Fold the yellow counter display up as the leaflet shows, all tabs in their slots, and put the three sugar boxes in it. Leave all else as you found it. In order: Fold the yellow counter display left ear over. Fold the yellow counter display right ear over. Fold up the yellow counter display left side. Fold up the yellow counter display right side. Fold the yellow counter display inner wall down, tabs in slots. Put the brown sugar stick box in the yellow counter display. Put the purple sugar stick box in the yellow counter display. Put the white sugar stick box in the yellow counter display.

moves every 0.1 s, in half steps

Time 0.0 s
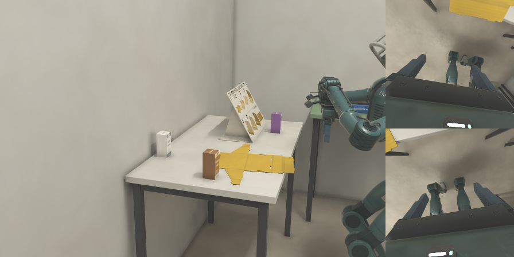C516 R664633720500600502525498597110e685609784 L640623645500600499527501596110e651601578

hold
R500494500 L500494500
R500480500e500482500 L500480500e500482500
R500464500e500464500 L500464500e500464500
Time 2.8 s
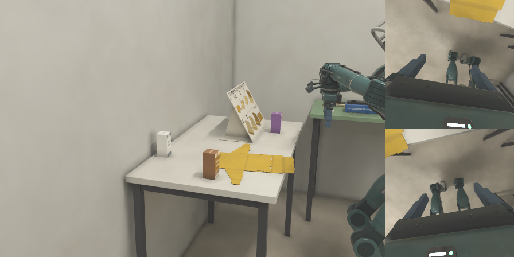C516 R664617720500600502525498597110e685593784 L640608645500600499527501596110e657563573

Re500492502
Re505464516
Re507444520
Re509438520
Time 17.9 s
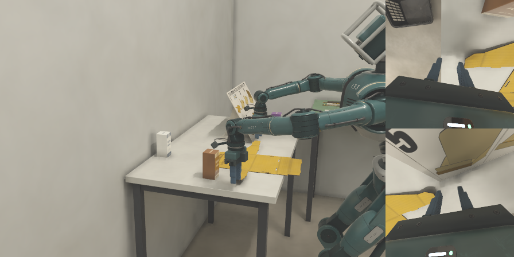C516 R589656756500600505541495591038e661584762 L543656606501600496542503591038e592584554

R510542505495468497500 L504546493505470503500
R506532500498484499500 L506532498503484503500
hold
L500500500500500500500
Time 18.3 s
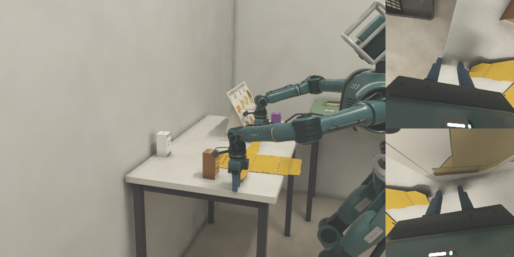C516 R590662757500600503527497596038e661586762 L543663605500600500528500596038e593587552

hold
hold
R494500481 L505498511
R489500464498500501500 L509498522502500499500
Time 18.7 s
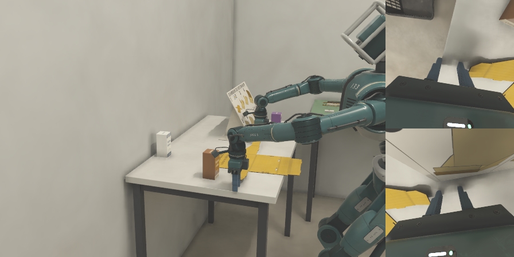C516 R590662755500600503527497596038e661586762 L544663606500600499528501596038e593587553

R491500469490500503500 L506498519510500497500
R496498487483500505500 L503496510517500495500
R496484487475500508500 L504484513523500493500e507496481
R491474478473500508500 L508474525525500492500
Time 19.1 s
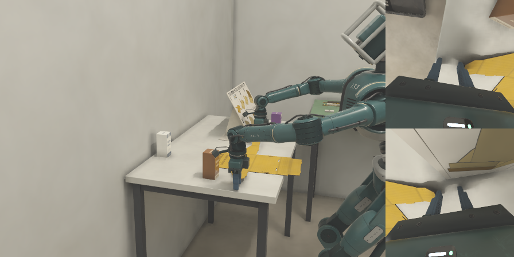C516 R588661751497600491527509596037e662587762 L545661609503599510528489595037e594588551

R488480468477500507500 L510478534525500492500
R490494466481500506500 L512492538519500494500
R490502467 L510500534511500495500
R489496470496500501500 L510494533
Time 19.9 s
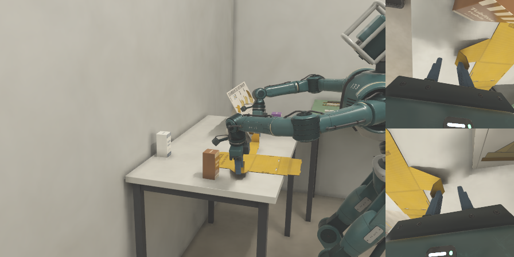C516 R584648738498597475526524593038e659585761 L548648623512596523527474593037e592585554

R485448458495496491500 L513446542499504490500
R483452451495498489500 L513452548498502488500
R483460443495498489500 L516462554498502488500
R480468439495496491500 L517472557497504490500e486484557
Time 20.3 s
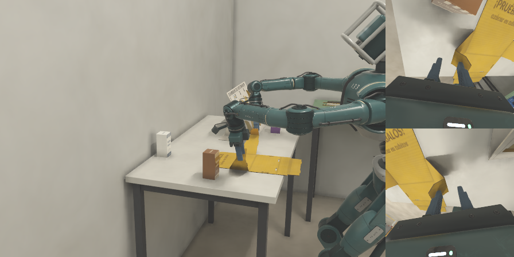C516 R581638727506596472526526593038e651582757 L551638633521595522527473592037e589582563

R479480437495496491500 L519480563497504490500e487486562
R479488437495498491500e452490466 L520486567499502490500
R476496436495498491500 L522494566499502490500
R477500438497496490500 L523500562497504490500
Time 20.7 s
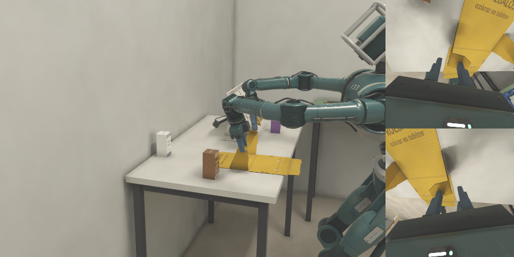C516 R577634714513594469525527593038e642580749 L555635647528594520527472592037e587580576

R483514451502496487500 L518512547491504490500
R490522467509496483500 L511522530483504493500
R495524485513498481500 L504524513479502492500
R499520496514498483500 L501518504479502494500
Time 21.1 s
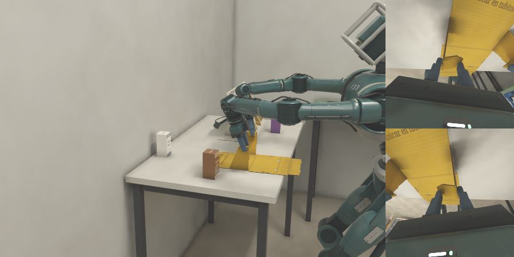C516 R575638706525594475526519595038e633581739 L558638654535593509528480594038e587582591

R501512502509498489500 L500510500486502496500
hold
hold
R500500500501500502478 L498502501501500502478
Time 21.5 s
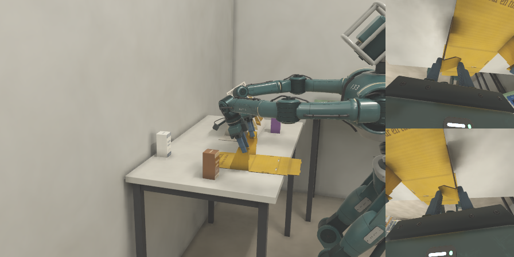C516 R575639706530593479526514596038e630582736 L558639654537593504528485595038e588582596

hold
hold
L500500500
hold
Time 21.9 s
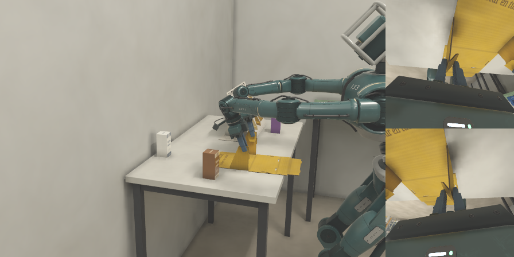C516 R575639706529593479526514596017e631582736 L558639654537593504529485595016e588582596

hold
R500502500 L500502500498500501500
R498516499507500496500 L499514502492500502500
R496532499515500493500 L499530504485500505500
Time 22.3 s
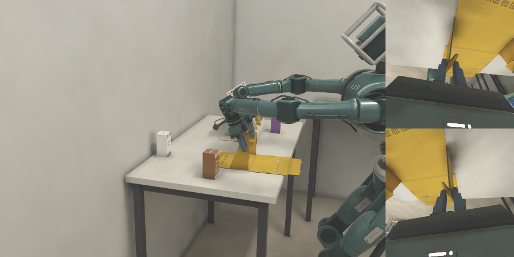C516 R575640706530594481526512596016e630582735 L558640654536593501529487595016e588582597

R495542497519500494500 L497540505481500506500
R498540499519500494500 L497540505481500506500
R499524498513500496500 L499524502487500504500
hold
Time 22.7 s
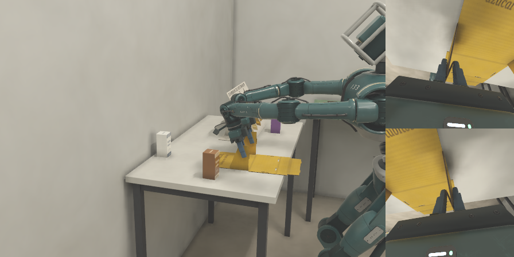C516 R574647706534594492526499597016e627584729 L557647655533594490529500596016e590585606

hold
R498500501500500500492 L500500500500500500492
R498500501500500500492 L500500500500500500492
R499500498500500500493 L500500500500500500493
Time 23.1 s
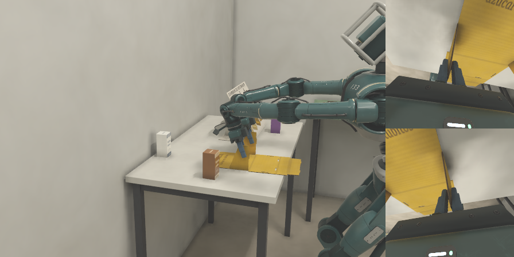C516 R574647705534594492526499597010e626584729 L557647655533594490529500596010e591585606

R501500502500500500495 L499500496500500500495
R501500502500500500495 L499500498500500500495
hold
hold
hold
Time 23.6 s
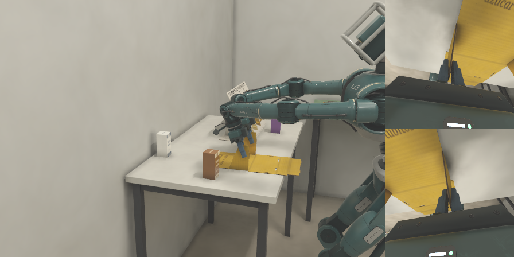C516 R574647705533594491526499596009e627584729 L557647655533594491529499596009e590585606

R506498500508500512500 L505500494500500515500
R513496500511500524500 L512498492504500526500e479472423
R518496499512500532500 L518498490508500533500e479468417
R520498498514500531500 L518498490509500535500e487470422
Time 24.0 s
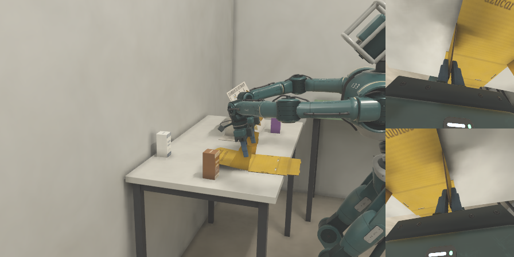C516 R576647705518598496526499596009e632581739 L560647654518598495528500596009e587581593

R520500498514500533500 L518500490509500535500
R521500500514500533500 L518500490509500535500
R522502497514500533500 L520504490509500535500
R524504497514500533500e533486532 L520506492509500535500
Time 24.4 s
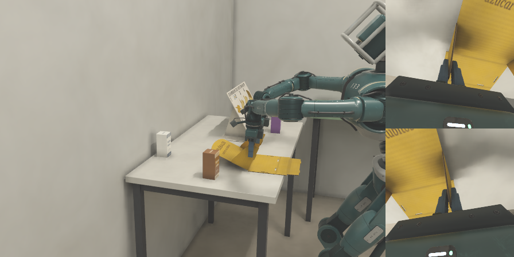C516 R580647704493600504527498596009e641579748 L564647653493600502528500596009e586577580

R528506496514500533500e531488528 L524508491509500535500
R532510495514500533500e528496525 L530512489509500535500
R536516493514500531500 L535520485508498533500
R537524491513500528500 L537528485507498529500e500502494
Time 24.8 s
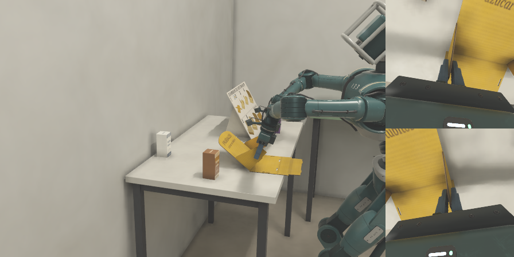C516 R586649702467594512527498596009e647578754 L570648652467594510528500596009e587575574

R539538490508500519500 L537540485504500522500
R541552490505500509500 L539554484501500510500
R533554492503500503500 L530554489499498504500
R520544496 L517546493
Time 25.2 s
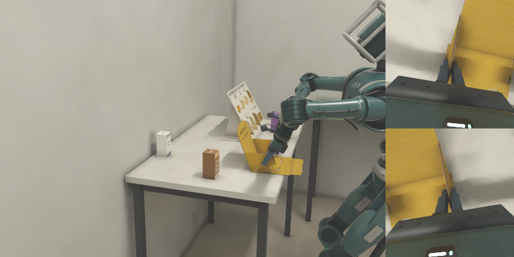C516 R593655700454588516528497596010e650583755 L577654650454588513529500596009e587579574

R510534499499500496500 L507536496
R504528501 L503528495499500496500
R502524501 L501524496
R502524501501502496500 L499524496
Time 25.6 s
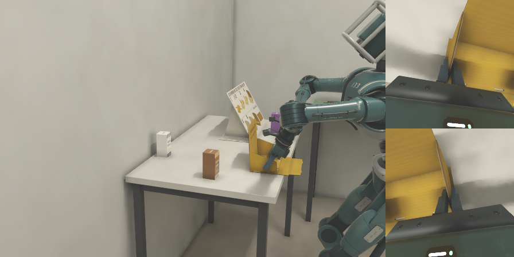C516 R594659699454587515527497596009e650586755 L579659649454588514529500596009e587582574

R502520501 L499520496
hold
hold
R498502501500500500500
hold
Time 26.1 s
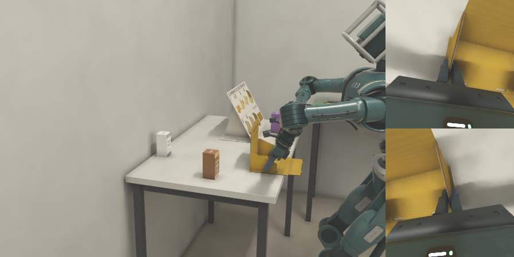C516 R595660699453587516528497596009e650586755 L579659649453587514529500596009e587582574

hold
hold
R498502501499500498515
hold
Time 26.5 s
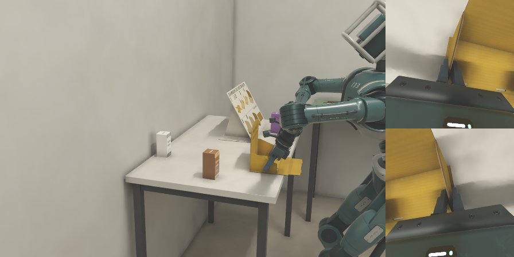C516 R595661699454587516527497596018e650586755 L579659649454587514529500596009e587582574

hold
hold
R496500501
R489496505500502492500
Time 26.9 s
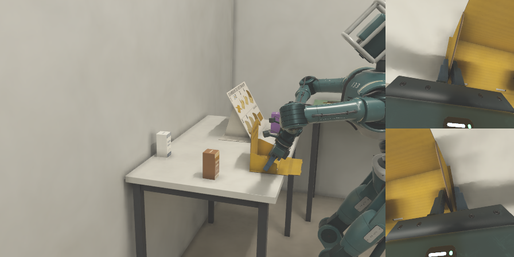C516 R594660700454588516528497596024e650586755 L579659649454587514529500596009e587582574

R478490509498502486500 L499510496
R472484511495502485503
R472480511494500487500 L499508498
R472476511497500489495 L499506498
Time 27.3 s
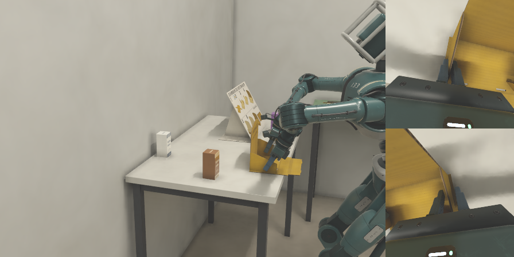C516 R589657702464592513528497596027e648583754 L579659649454588514529500596009e587582574

R474476510497500489473 L499504498
R483484505
R494494502
hold
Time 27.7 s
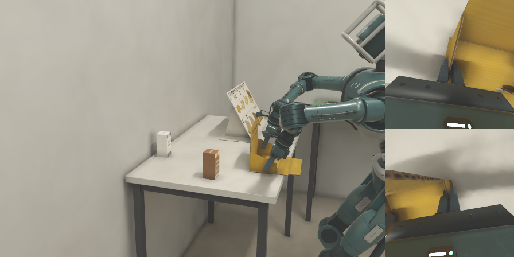C516 R586654703468594512528497596003e647581754 L579659649454588514529500596009e587582574

L500504500499498498525
hold
L500502500498500499500
hold
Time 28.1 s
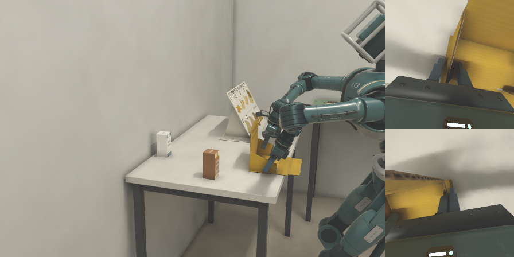C516 R585654703468594513528497596002e647581754 L579660649455588513528501596034e587582574

hold
hold
L502494501500500500512
L509466502499500498500
R501500502 L518434503499502496500
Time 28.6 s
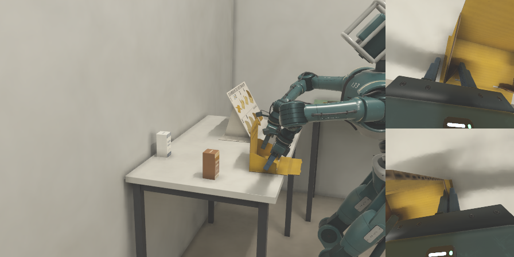C516 R585654702468594512528498596002e647581754 L580655649456589512528501596046e587581574

R499500502499500498500e500502500 L528424504493512498500e499448502
R495500504501502496500e493494496 L542436506485524500494e499448517
R492500502498500492500e490490495 L551464510479540506500e499458532
R491498505497500489500 L557490510474552510500
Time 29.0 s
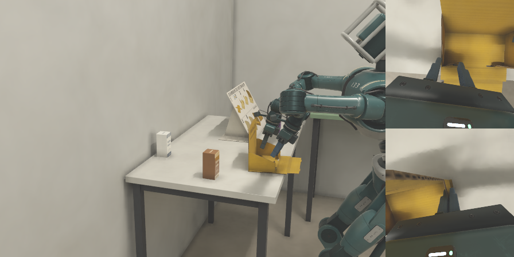C516 R584653703472595511528497596002e646580753 L589644651456589512549512586040e587571577

R489498503497500489500 L560502513470558511500
R489498503497500489500 L561502515470560511500
R489496503497500489500 L561504515470558511500
R489496503497500489500 L561504515472558513500e512476567
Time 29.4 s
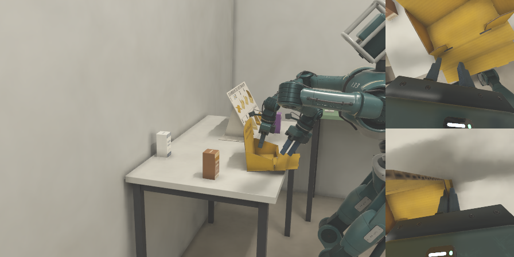C516 R582653704480598509528497596002e644579751 L602644655454588511578534553040e587567590

R487496504497500489500 L557502514472558513500
R487496506497500490500 L557500514470558511500
R489496503497500490500 L558502514470558511500
R490496503495500489500 L560504513472558511500
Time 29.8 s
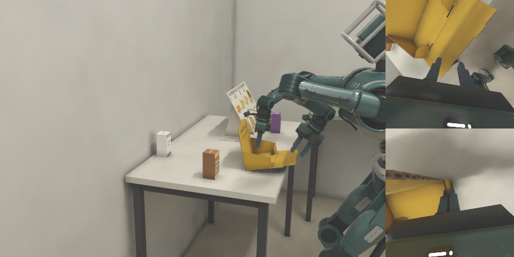C516 R579652705488599506527497596002e641579749 L615645658452587513588548506040e591562604

R490496503495502489500 L554516513474554510500
R492498502498500492500 L545530511478546509500
R494500502499500496500 L523546508487528506500e518518545
L504552505494510502500e508524527
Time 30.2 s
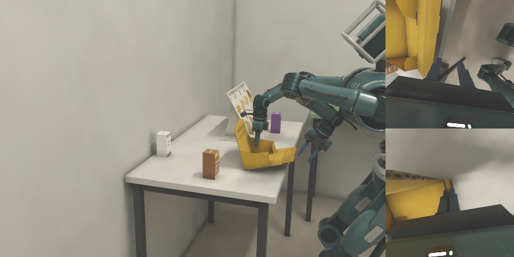C516 R578651705494600505528497596002e640579747 L622652660451586515582551475040e596563617

L497536503
L498514501500500500500
hold
hold
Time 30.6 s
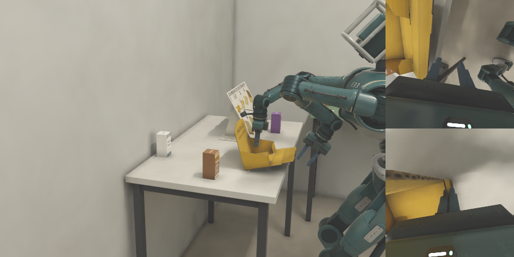C516 R578651705494600505528497596002e640579747 L622655660451586515582551475040e596566618

L485498505
R502500499501500502500 L471496509499500498500
R506504500504500513500 L471488509498500494500
R510508499508500527500 L477480507497500489500
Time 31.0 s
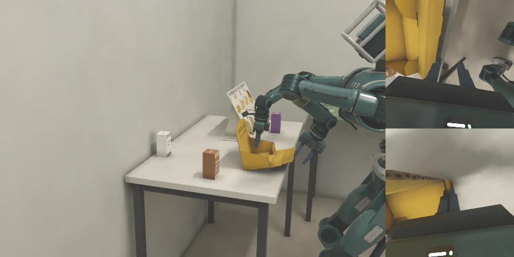C516 R579652705486599507529497596002e641579748 L617654662454588514584548474039e595564615

R513510496509498531500 L473476508494500481500
R513510494508498527500 L464474511492500473500
R509508495506498519500 L456472513491500471500
R507508496503498510500e506500505 L453472516492500473500
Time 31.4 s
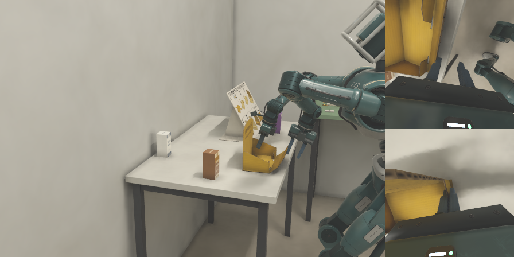C516 R580654705468594513529497596002e645580752 L610648663471595508591530472039e591560604

R505506496e500498500 L447478518493500477500
R505508496499498498500e500500500 L443486519494500479500
L441498520494500481500
R505508496 L443508519494500481500
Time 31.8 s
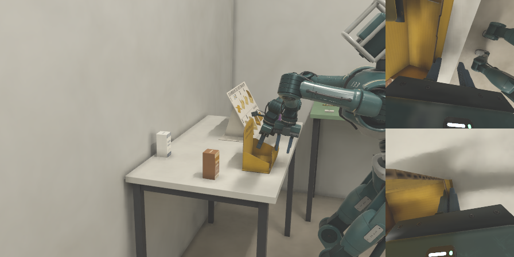C516 R580654705468594513530497595002e645580752 L598646667487599504595514471039e589561598

L448520516494500479500
L457528511494500479500
L467538508493498483500
L475542506494498487500
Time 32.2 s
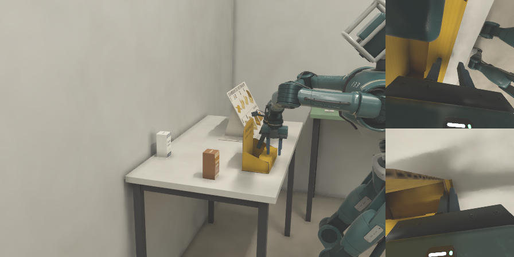C516 R580654705468594513530497595002e645580752 L591651670501600500596499471038e588569599

R503508497 L487544504495500489500
L496550501497500489497
R503506497 L503558497497500489500
L507562496496500487500e503536511
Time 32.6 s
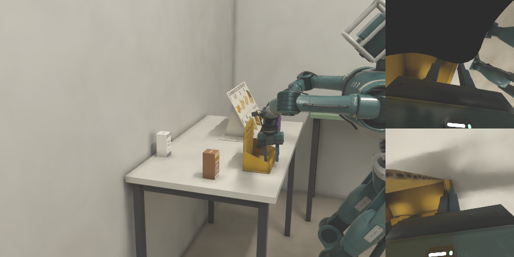C516 R581654704468594513529497596002e645580752 L589659670508600498595492471040e589576601

L508534498e502518508
R501506502500500500500 L510512499499500496460
L511500497
L511492497
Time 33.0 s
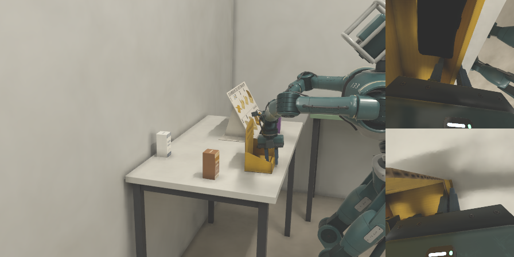C516 R581654704468594512528497596003e645580752 L590661670509600497595491471027e589578602

R501506502 L513490496
L511492497
L508496498
L504496501
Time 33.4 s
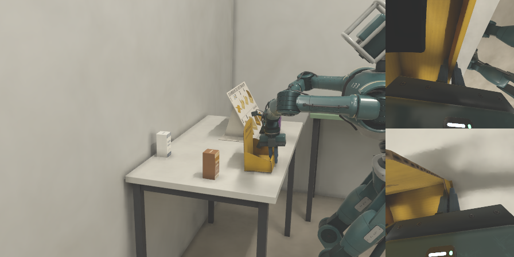C516 R581653705468594512528497596002e645580752 L592660669508600498595491471009e589576601

L504494499
L502492499
hold
hold
hold
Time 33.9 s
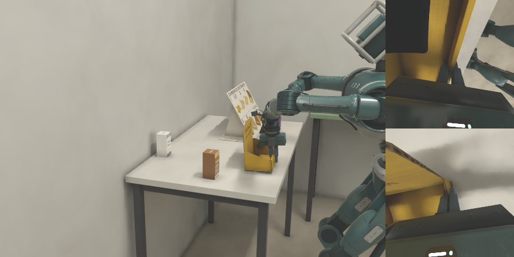C516 R581653704468594512528498596002e645580753 L592659669509600497595490471009e589576601

R500500500500500500500
hold
hold
hold
R500500500500500500500
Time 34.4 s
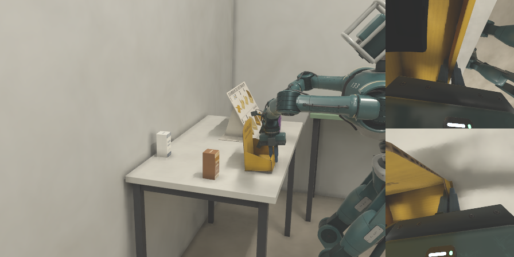C516 R581653704469594512528497596002e645580752 L592659669510599497595490471009e589576601

hold
hold
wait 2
R500500500501500502514
hold
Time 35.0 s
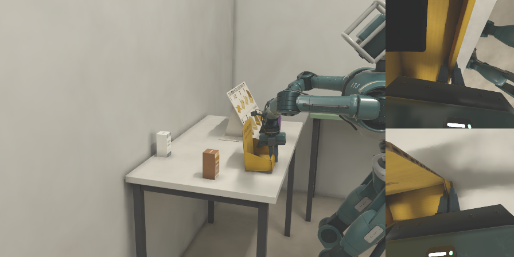C516 R581653704469594512528497596006e645580752 L592658669510599497595490471009e589576601

hold
hold
R511488497496500495500 L500504500501500504500
R532468488487500483500 L497506503504500513500
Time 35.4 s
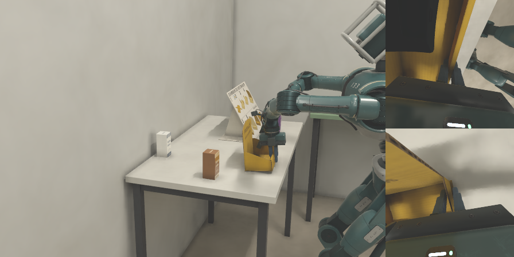C516 R582652704470595511528498596016e646579753 L592659669509600498595491471008e589576600

R546458478474498475500 L495506504505500517500
R550468466465496469500 L495504504504500513500
R547482456459494468500 L497502503502500508500
R543494449457492469500
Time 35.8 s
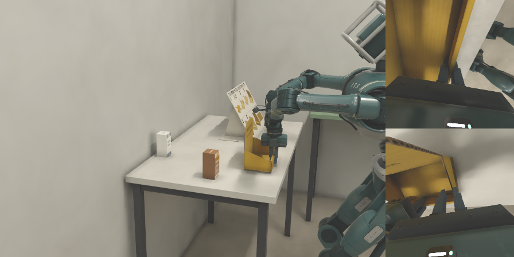C516 R592645698491599488527514595016e650579756 L591660670500600500596500471008e589574600

R535506458463492476500 L500500500501500502507
R527522473476496484500 L498500501
R517528487488498493500 L498500501500500500500
R508526493
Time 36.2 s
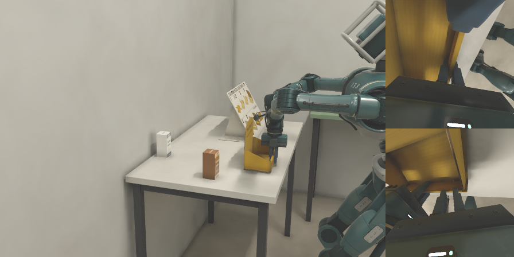C516 R598649691504595469526529592016e651584757 L591660670499600500596501471009e589574601

R502524499499500498500
R502526499e494506495
R502526499e498502499
hold
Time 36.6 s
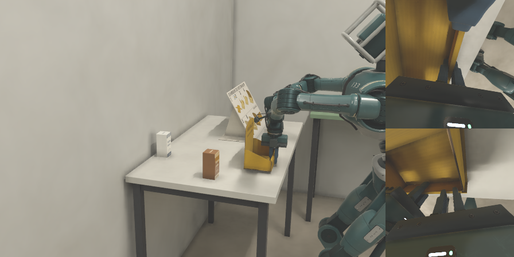C516 R598650691505595469526529592016e651584756 L591660670499600501596501471009e589574601

R502524499 L498496501500500500515
hold
hold
L500502500
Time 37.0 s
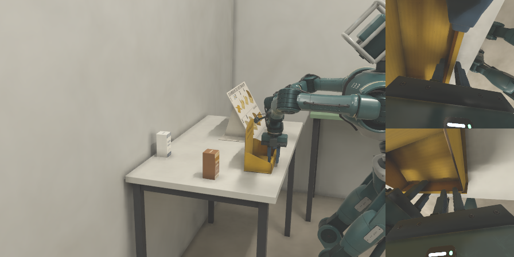C516 R598651691505595469526529592015e651584756 L591659670499600501596501471024e589574600

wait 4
L498502501
hold
hold
L499502502
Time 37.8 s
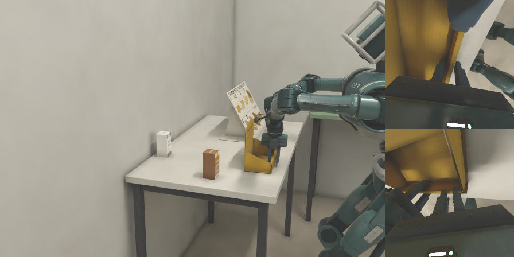C516 R598651691505595469526529592015e651584756 L591660670499600501596501471024e589574600

hold
R502516501 L498496501
R506486500 L498468501
R512456507500500500540 L498438501e500462492
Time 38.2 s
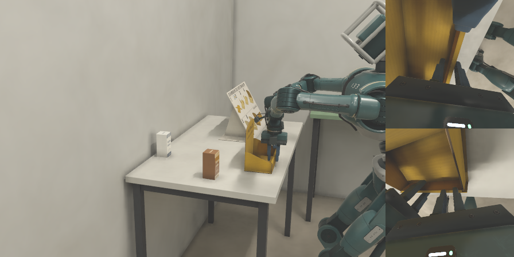C516 R599649691505595469526529592016e651584757 L591655670499600501596501471024e589573600

R515440535502502501540 L496418495500496500500e500448479
R521448571507500502540 L488416483502488501540e499446463
R523466596509500502540 L466440458509470503540e495460435
R522476606509500502540 L447464435514454506540e493472408
